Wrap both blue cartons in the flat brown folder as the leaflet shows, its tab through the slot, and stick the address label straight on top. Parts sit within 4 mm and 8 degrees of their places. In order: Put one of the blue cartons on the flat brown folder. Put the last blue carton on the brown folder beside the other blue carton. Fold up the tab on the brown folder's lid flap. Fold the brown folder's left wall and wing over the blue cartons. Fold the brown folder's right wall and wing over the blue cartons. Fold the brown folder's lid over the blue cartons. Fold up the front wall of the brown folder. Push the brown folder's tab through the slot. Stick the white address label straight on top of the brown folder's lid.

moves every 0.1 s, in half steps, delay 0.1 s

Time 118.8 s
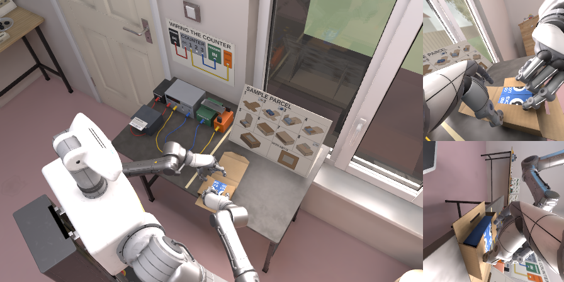C555 R493851429513564576402495520054t511502633i516596636m507547580r489543571e524797304 L493846447537591481407536489050t511496630i516406634m506453580r489456571e365817439

hold
Rt501505501
R499502497
Ri500501500
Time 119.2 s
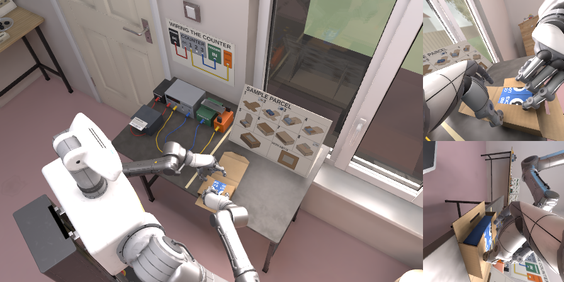C555 R493851429513563576402495520051t511504634i516596636m507547580r489543571e524796304 L493846447537591481407536489050t511496630i516406634m506453580r489456571e365817439

R496504500
R493504501
R493504501498502499500
R493506501 L498508499
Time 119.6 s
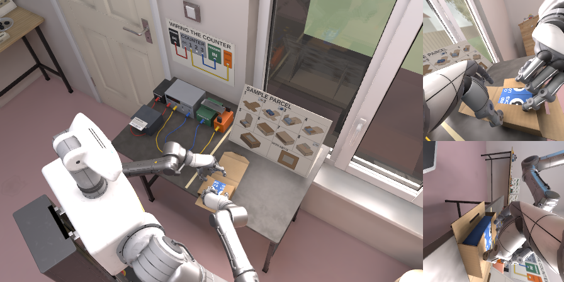C555 R493851430514564576402496521052t511504634i516597636m507547580r489543571e523798304 L493846447537591481407536489050t511496630i516406634m506453580r489456571e365817439

L501486503501504498500
R496504498 L506464510503512499500
Rt500503500 L517468524505522498500t501497501
Rt500508500i501494500m500500499r500500499 L524486538507532499500t501491502
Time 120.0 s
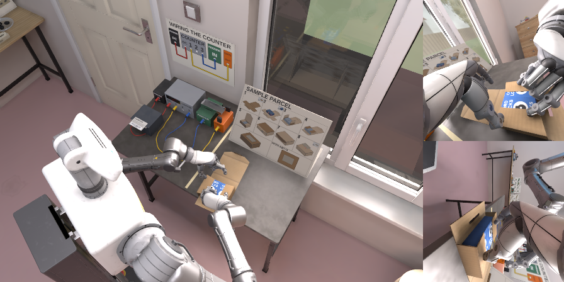C555 R492851430514564576402497521052t511504634i515597636m507547580r489543571e522798304 L495842450535591480407536498055t511501630i516407634m506453580r489456571e367813450

Rt500513500i501488500m500500496r500500497 L528498544506536501500t501490502
Rt501515500i502486500 L529502547506536501500t501495502
Rt500509500i501494500m500500497r500500497 L528502544506534501500
R497504496t499503500i500502500m500500497r500500497 L528502544508536502500e562426592
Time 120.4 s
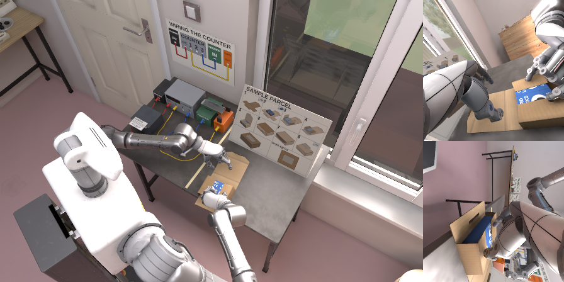C555 R492851430514564576402497521038t512512634i517585636m507547576r489543568e522798304 L501842459529593477410535525047t512492633i516407634m506453580r489456571e377798476

Rt499499500i500506500m500500497r500500497 L529502547508536502500
Rt499498500i500507500m500500497r500501497 L529502547508536502500
Rt499497500i500506500 L531504546508536502500
Rt499497500i500505500m500500501r500501500 L533506547509536500500
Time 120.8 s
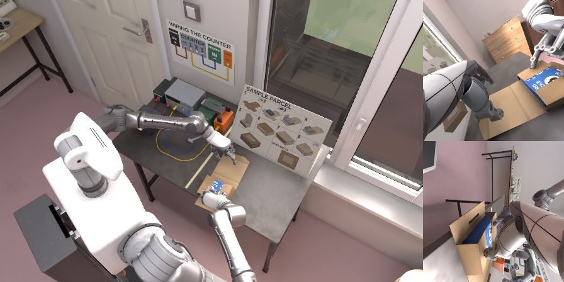C555 R492851430514564576402497521043t512510634i516591636m507547573r489544564e522799304 L507844470522595476420531551047t512492633i516407634m506453580r489456571e393786488

Rt499497500m500500502r500500502 L535512548509534500500
Rt499497500i500503500m500500503r500500503 L538520551509534500500
Rt499497500m500500503 L540528555512536499500
Rr500500502 L539530552512532499500
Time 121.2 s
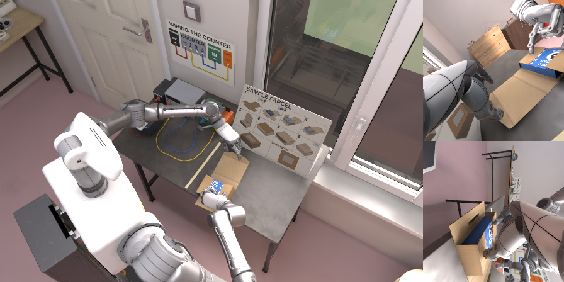C555 R492851430514564576402497521046t512509634i515595636m507547576r489544567e522799304 L516849481517596477437529572047t512492633i516407634m506453580r489456571e415782487

Rm500500502r500499502 L523518531507520499500
Ri501501500
Rt499496500m500500501
Rm500500501r500500501
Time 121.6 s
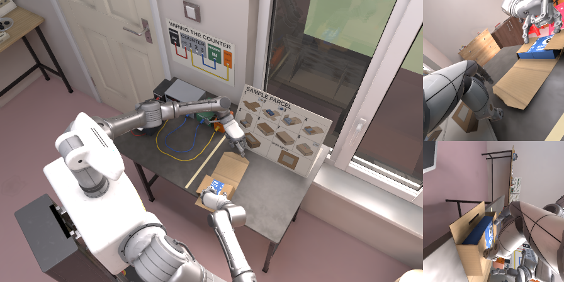C555 R492851430514563576402497521047t512508634i516595636m507547578r489543569e522799304 L518851485516596478444527578047t512492633i516407634m506453580r489456571e426779484

hold
hold
R502504496 L501500498t501498498i500502498
R504504495 Lt501495495i500505495
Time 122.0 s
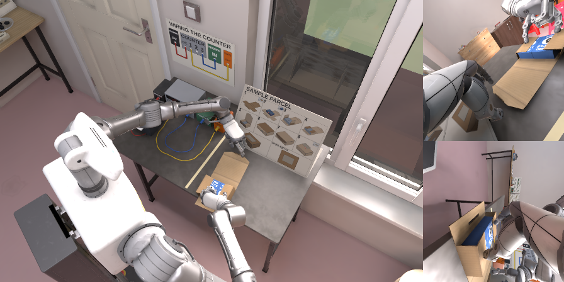C555 R492851430514564576402497521048t511507634i516596635m507547578r489543570e522799304 L519852486515596478444527578045t512492633i516407634m506453580r489456571e426779484

R504504495 L498500499t502492492i500508492
R504506495 L498500499t502493493i500504495
R504506495 L499502497t501496495i500504495
R504506495 L499506497t501497497i500504497
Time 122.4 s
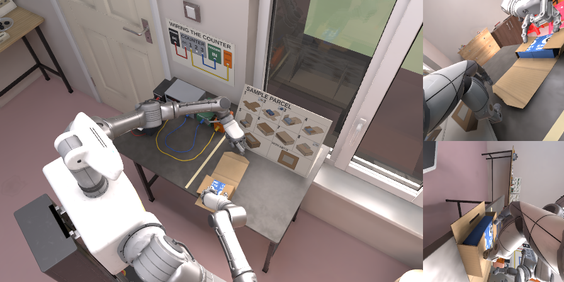C555 R493851429514563576402497521049t511507634i516596635m507547578r489543570e522798304 L519852486515596478444527578033t514483624i517415626m506453580r489456571e426779484

L499518497i500503497
R504506497t500501499i501498500 L498528499i499500500
Rm500500499r500500499 L499532497t500496502i501506498m500500499r500500499
Rt500501500i500498500m500500498r500501498 L497530496t500501501i500501500m500500501r500501500
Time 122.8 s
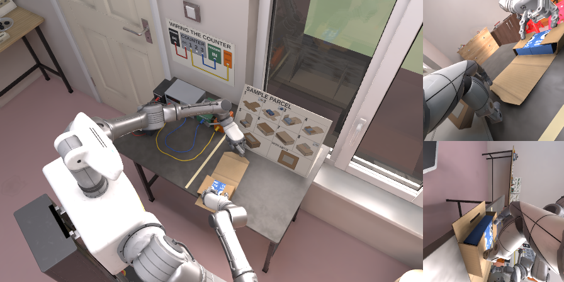C555 R493851429514563576402497521048t511507634i516595635m507547578r489543569e523798304 L519858486516596478444527578029t514481623i516419624m506453580r489456571e430780481

L494518490t500499499i500502499m500500501r500500501
Rt500499500i500501500r500500499 L493504483t500501498i499497500r500500501
L489500481i500498500
Rm500500501r500500501 L489498481
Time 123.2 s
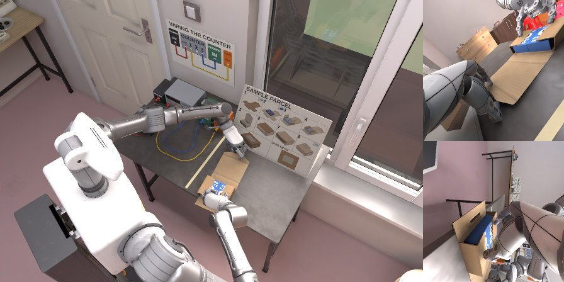C555 R493851429514563576402497521048t511507634i516595635m507547576r489544568e523798304 L517860483515596479444526578029t515480622i517419623m506453581r489457572e428782480

Rr500500501 L494498486
L498498495
Rm500500501r500500501
R499504497t500499500
hold
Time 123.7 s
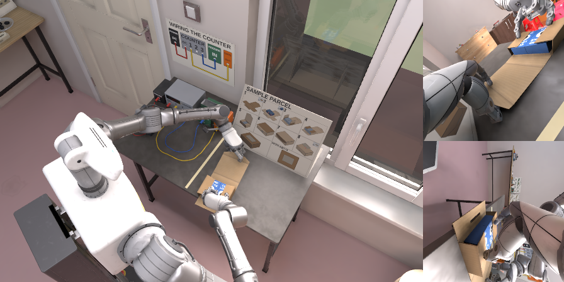C555 R493851429514563576402497521048t511507634i516596635m507547578r489544569e523798304 L517860481515596478444526578029t515481622i517418623m506453581r489457572e426784481

hold
Rm500500501
hold
L496496498
hold
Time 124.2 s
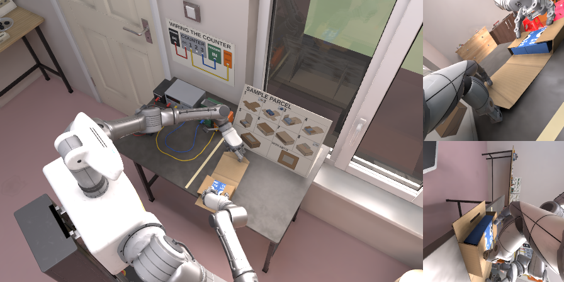C555 R493851429514564576402497521049t511506633i516596635m507547579r489544569e523798304 L517860481515596478444527578029t515481622i517418623m506453581r489457572e425784481

hold
hold
L498498495
L497496492
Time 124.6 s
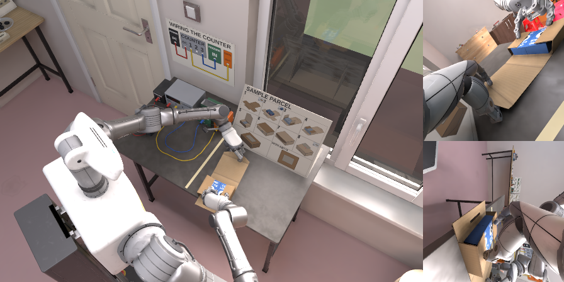C555 R493851429514564576402497521049t511506633i516596635m507547579r489544569e523798304 L517860481515596478444527578029t515481622i517418623m506453581r489457572e425784481

L497492496
L500488500
L499482497e500490509
L498476495
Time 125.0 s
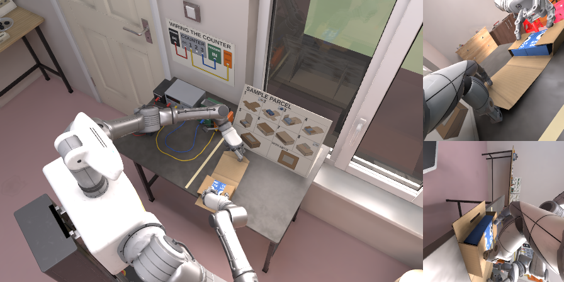C555 R493851429514564576402497521049t511506633i516596635m507547579r489544569e523797304 L517858481515596478444527578029t515481622i517418623m506453581r489457572e423783482

L495474496
L496474494
L494464490498500504500
L492452485495500506500
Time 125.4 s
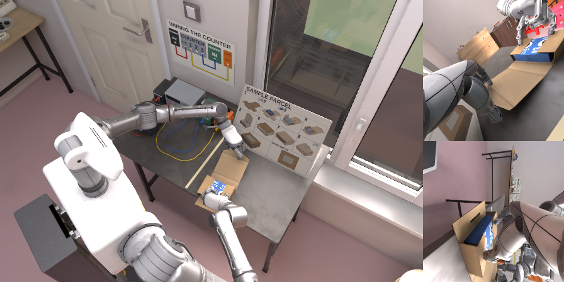C555 R493851429514564576402497521049t511506633i516596635m507547579r489544569e523797304 L516852479514597478443526578029t515481622i517418623m506453581r489457572e419782485

L491448482495500506500
L491448482495500506500
L489450477491500509500
L487454472490500511500e495482515
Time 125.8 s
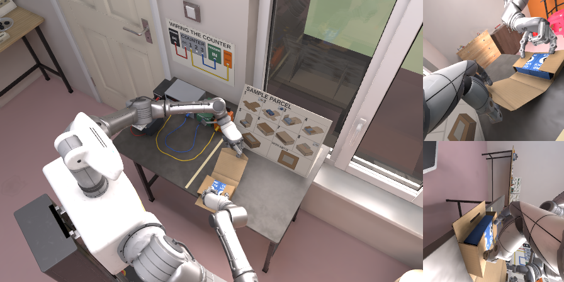C555 R493851429514564576402497521049t511506633i516596635m507547579r489544569e523797304 L514841475509596474442526577029t515481622i517418623m506453581r489457572e415779489

L485456471490500511500
L486458469490500511500t500499500
L486464469493500510500
L485470471493502510500
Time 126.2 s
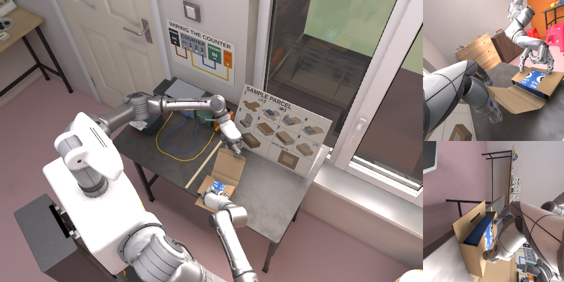C555 R493851429514564576402497521049t511506633i516596635m507547579r489544569e523798304 L510832468501595469439526575029t515481622i517418623m506453581r489457572e412775492

L485472471491502509500
L484472468491500509500
L481472460493500510500
L479470457493500510500
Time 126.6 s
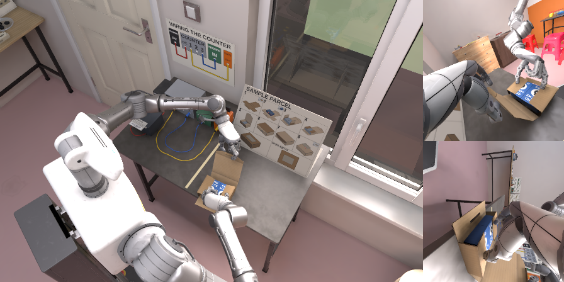C555 R493851429514564576402497521050t511506633i516596635m507547579r489544569e523798304 L506826461494593463438525574029t515481622i517418623m506453581r489457572e410774494

L490466475496496509500
L505468504500492509500
L525488541506482512500
L540512566511474514500e531476504
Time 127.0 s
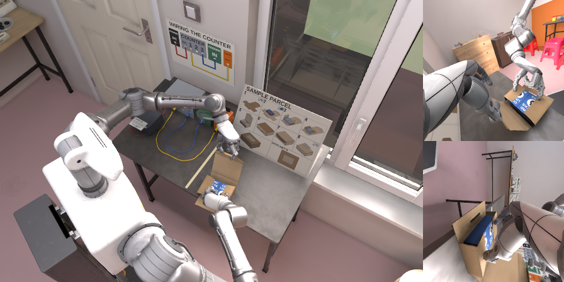C555 R493851429514564576402497521050t511506633i516596635m507547579r489544569e523797304 L507820462490592463430520569029t515480622i517418623m506453581r489457572e411771496

L544532574515470514500e536480499
L544544574519468511500e534490494
L539558572522468510500e535500488
L533562565521472508500e535504483
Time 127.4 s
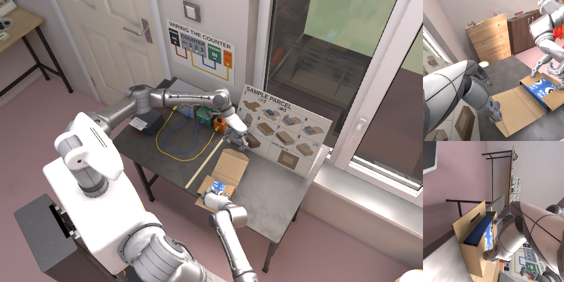C555 R493851429514564576402497521050t511506633i516596635m507547579r489544569e523798304 L517830479487595472415504552029t515480622i517418623m506453581r489457572e418768494

L521538539514482502500
L507514512
hold
L498498499503500499500
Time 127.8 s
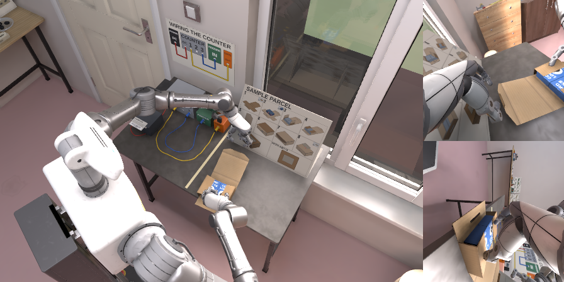C555 R493851429514564576402497521050t511506633i516596635m507547579r489544569e523797304 L520836484488596476411500546029t515480622i517418623m506453581r489457572e421769493

L499498497
hold
L498502499i500501500
L501520507
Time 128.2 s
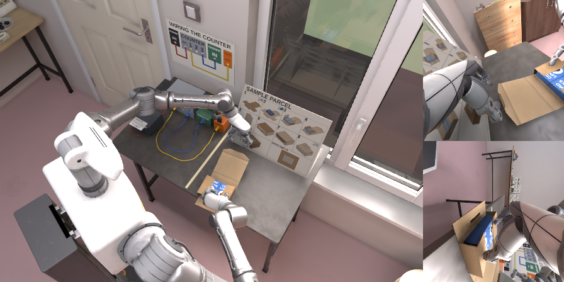C555 R493851429514564576402497521050t511505633i516596635m507547579r489544569e523797304 L520836484488597477411500546029t515480622i517418623m506453581r489457572e421769493

L505540513t500493499i501507499m500500498r500500498
L507548512499500502500t500499500i500501500m500500499r500500499
L507548512i500501500
L506548514500500500500t500501501m500500501r500500501
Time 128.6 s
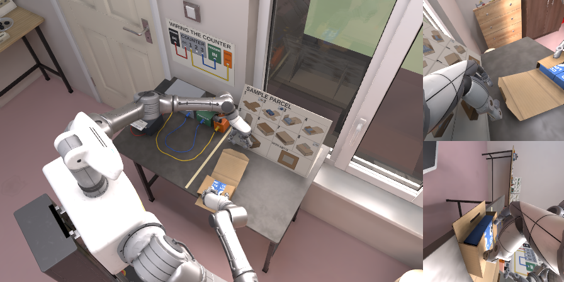C555 R493851429514564576402497521050t511506633i516596635m507547579r489544569e523797304 L521846487487596476411500546025t515478622i517421623m506453579r489457571e427772488

L506548512t500499500
L499542497500500500500
L491532482
L480520468496500503500
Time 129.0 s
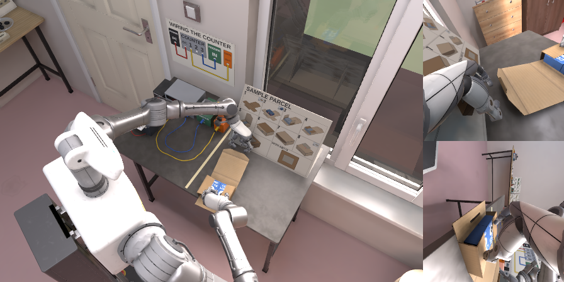C555 R493851429514564576402497521050t511506633i516596635m507547579r489544569e523797304 L521856487487596475411500546024t515477622i517421623m506453580r489457571e431776483

L476506457491500505500
L481482462488500506500
L483462470486498506500e485490517
L485452471483500507500e490484517
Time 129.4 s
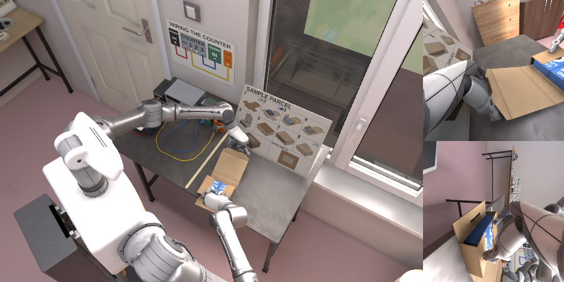C555 R493851429514564576402497521050t511505633i516596635m507547579r489544569e523797304 L517853479483593467411500545024t515477622i517421623m506453580r489457571e426777486

L483452470482500509500
L482460467481500511500
L480472464480500510500
L480476459480500508500
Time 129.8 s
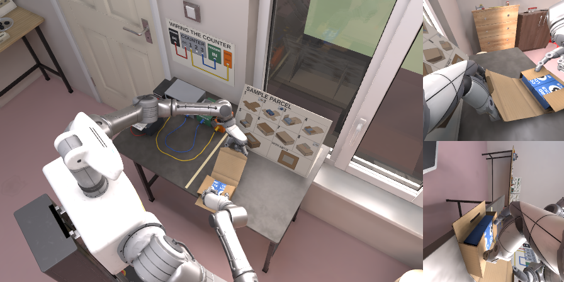C555 R493851429514564576402497521050t511505633i516596635m507547579r489544569e523797304 L513844471477586455411500545024t515477622i517421623m506453580r489457571e422776488

L479480461482500509500
L482496469486500506500i500500501
L487514476489500504500
L489522477492500503500
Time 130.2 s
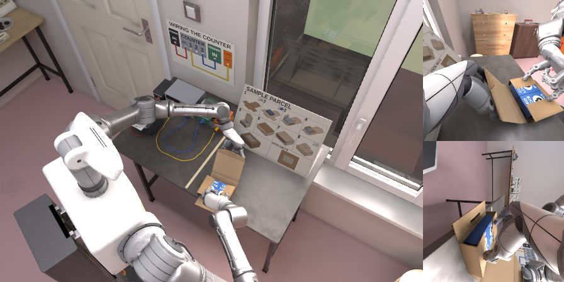C555 R493851429514564576402497521050t511505633i516596635m507547579r489544569e523797304 L509843464473580446411500545024t515477622i517421624m506453580r489457571e420778488

L489526477494502504500
L486534473493502505500
L485538471491500505500
L490524480
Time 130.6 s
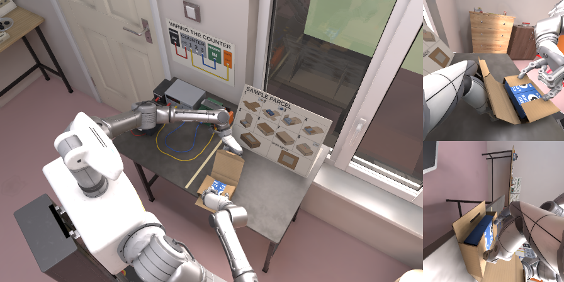C555 R493851429514564576402497521050t511505633i516596635m507547579r489544569e523797304 L506850458470576442411500546024t515477622i517421624m506453580r489457571e421783484

L495508493
hold
hold
hold
L494486486505500498500
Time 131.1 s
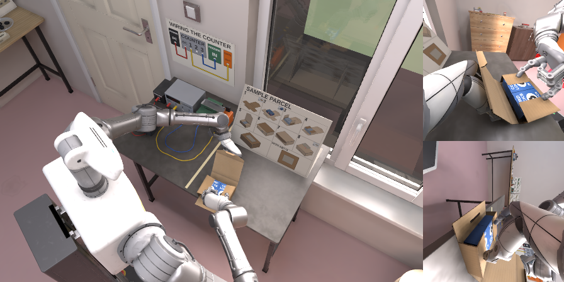C555 R493851429514564576402497521050t511505633i516596635m507547579r489544569e523797304 L506852458470575441411500546024t515477622i517421624m506453580r489457571e421783483

L486476473512500494500e464492525
L482474469514500494500
L482476469512500493500i500500499
L483480465512500493500
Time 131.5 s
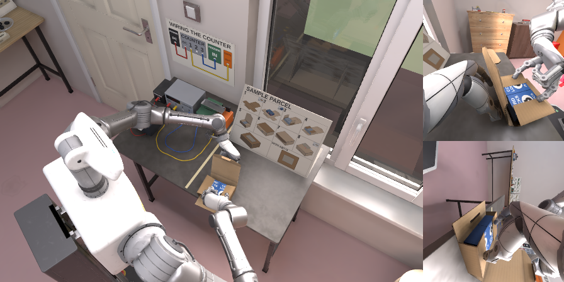C555 R493851429514564576402497521050t511505633i516596635m507547579r489544569e523798304 L503848453473581448411499546024t515477622i517421624m506453580r489457571e411782488

L482484465512500493500
L481486462512500493500
L479490461515500492500
L480494464515500492500
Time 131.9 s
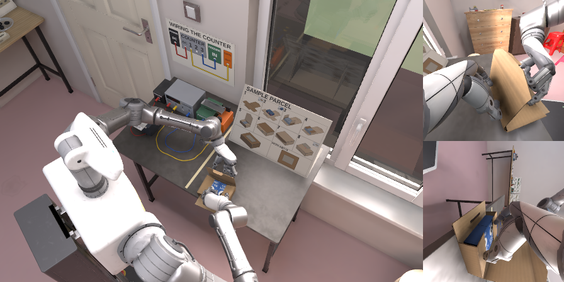C555 R493851429514564576402497521050t511505633i516596635m507547579r489544569e523798304 L500845445478588457411500545024t515477622i517421623m506453580r489457571e404781491

L484496468512500493500
L490498480i500500501
hold
hold
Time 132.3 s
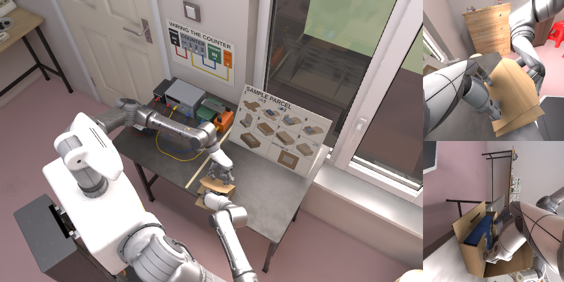C555 R493851429514564576402497521050t511505633i516596635m507547579r489544569e523797304 L497844440481591464411500545024t515477622i517422623m506453580r489457571e401782491

hold
R496498485511500501500
R491492472519498498500 L499500497
R485490462 L498500495i500499500
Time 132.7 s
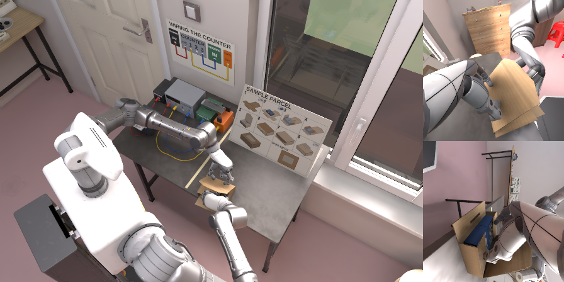C555 R493851427514559579402496521050t511505633i516596635m507547579r489544569e523797299 L497844441481591463411500545024t515477622i517422623m506453580r489457571e401782491

R479490457499500502500 L496502494503500499500
R475492455492500503500t500499500i500502500m500500501r500499502 L495506491505500498500
R474498452488500503500 L494508490506500496500
R474504452485500504500i500501500m500500501 L493512488509500495500
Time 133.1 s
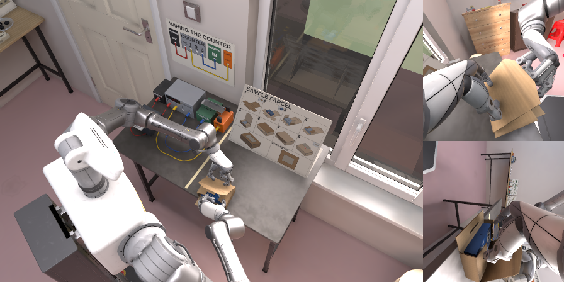C555 R488849418514561578402496520051t511505633i516597635m507547579r489543570e519796291 L497845439482592466411500545024t515477622i517422623m506453580r489457571e400783490

R474506452482500505500 L491516487512500494500i500499501
R475508455480500506500 L491520487512500494500
R478508458480500506500 L493520488514500494500i499499501
R485506475 L494518488514500494500
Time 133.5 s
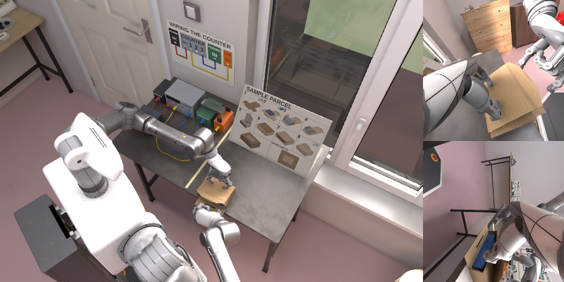C555 R483851407511572569402495521051t511505633i516598635m507547580r489543571e517796285 L496849437486595473411500545024t515477622i517421624m506453580r489457571e398786488

L494516488512500494500
L495514491509502495500
L495514496
L496512498503500499500
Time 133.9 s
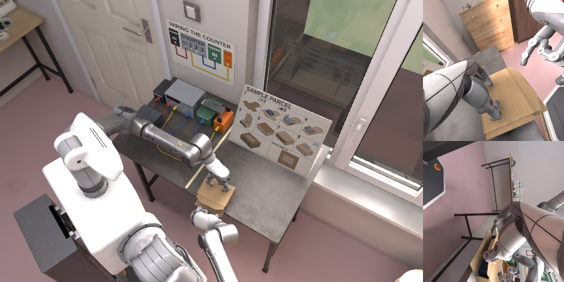C555 R482852405510574567402495521051t511505633i516598635m507547580r489543571e517796285 L495852436490598481411500546024t515477622i517422623m506453580r489457571e397789486

hold
Lt500500501
hold
hold
R496520513505502498500
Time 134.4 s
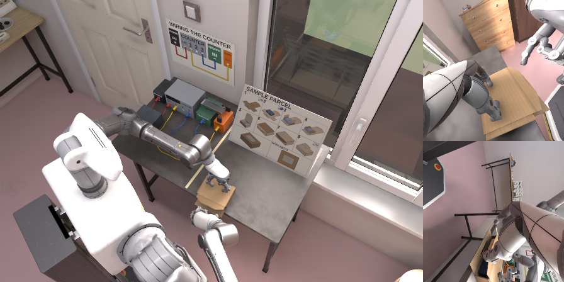C555 R482852405510574567402495521051t511505633i516598635m507547580r489543571e517796285 L495852436491598482411500545024t515478621i517422623m506453580r489457571e396789485

R493540528512504497500 Lt500500502
R502534538511504496500
R510516540 Li499498502
R509506527 Lt500500502
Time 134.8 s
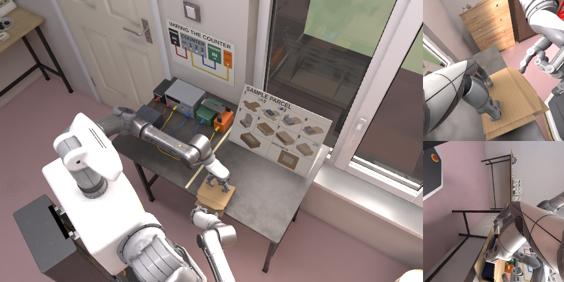C555 R482858412513569571403495523051t511505633i516598635m507547580r489543571e514801291 L495852436491598482411500545024t515477622i517422623m506453580r489457571e396789485

R504498511e501502512
R500488500e498500499
R498478499e500498496
R498474499e502498496 Li499497501
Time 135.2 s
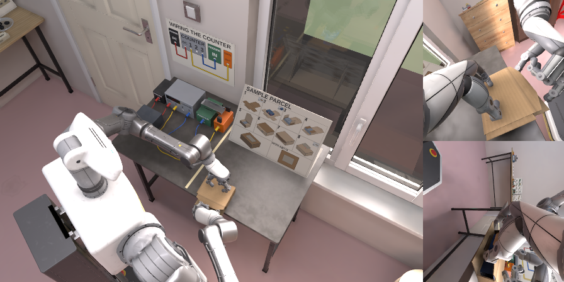C555 R483857414513569571403495523051t511505633i516598635m507547580r489543571e514801292 L495852436491598482411500545024t515477622i517422624m506453580r489457571e397789485

R500474500e504496497
R500484500e504498500
R499494497500498500500e504498500
R498502486499496502500t500499501
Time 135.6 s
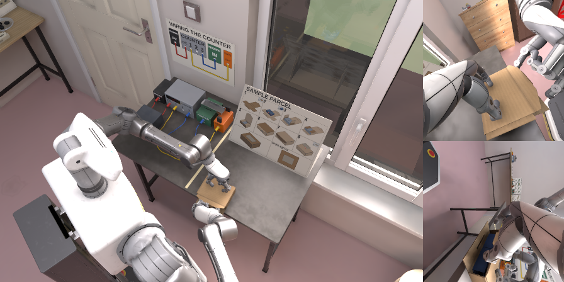C555 R483853414513569571403495523051t511505633i516598635m507547580r489543571e515800291 L495852436491598482411500546024t515477622i517421623m506453580r489457571e397789485

R497508474499494502500 Li499497502
R495512469498492504500
R495514469498490504500
R501518465499486506500
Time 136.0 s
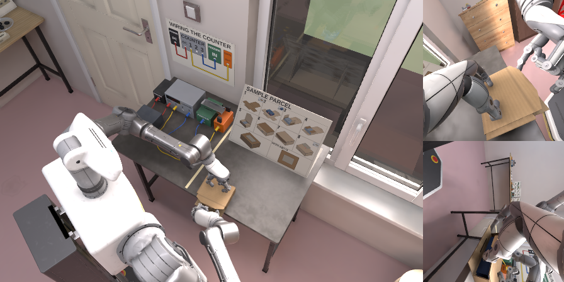C555 R482855409508570571402493518052t511504634i516598635m507547580r489543571e520795289 L495852436491598482411500546024t515477622i517422624m506453580r489457571e397789485

R508522464497484510500t500501499 Lt500501501
R510514478
hold
R498500499 Li499496501
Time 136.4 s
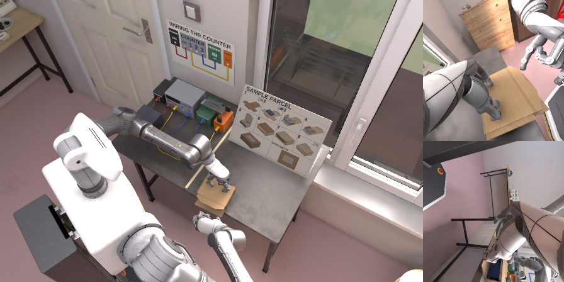C555 R483859403500571571401489511051t511505634i516598635m507547580r489543571e528788290 L496852436491598482411500545024t515477622i517422624m506453580r489457571e396789485

hold
hold
hold
R512514503501492503500t501506497i500496499
R523526509502488505500t502509494i500493496
